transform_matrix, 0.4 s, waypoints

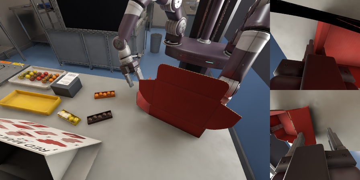R 471 -246 98, 13 50 -85, -3 -86 -51, 70. L 482 123 20, 0 2 -100, -4 -100 -2, 13. Base. Camera 927 -4 527, -64 -36 -68, -49 87 0
right matrix: 0.991 -0.035 0.129 0.471 -0.096 -0.859 0.503 -0.246 0.094 -0.510 -0.855 0.098; gripper: 0.070
left matrix: 0.999 -0.036 0.002 0.482 -0.036 -0.999 0.015 0.123 0.001 -0.015 -1.000 0.020; gripper: 0.013
base: 0.000 0.000 0.000

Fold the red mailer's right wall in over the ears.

right matrix: 0.986 -0.033 0.161 0.472 -0.128 -0.766 0.630 -0.192 0.102 -0.643 -0.759 0.094; gripper: 0.075
left matrix: 0.999 -0.036 -0.006 0.481 -0.035 -0.999 0.034 0.123 -0.007 -0.034 -0.999 0.017; gripper: 0.004
